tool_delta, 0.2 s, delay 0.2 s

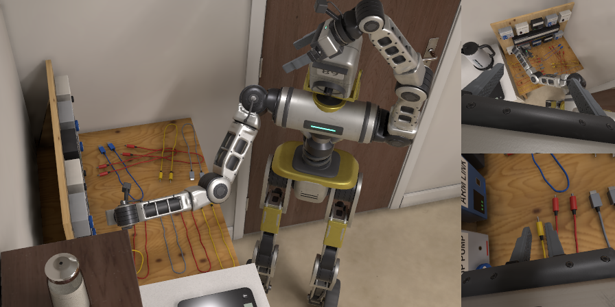R -274 1593 1270, -18 76 62, 96 -1 28, 24. L 196 911 1232, -73 67 14, 29 12 95, 110. Base. Camera 1646, 3 71 70, 100 -5 0

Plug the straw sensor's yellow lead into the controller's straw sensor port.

R498500502499500501500 L500500500 B500500500
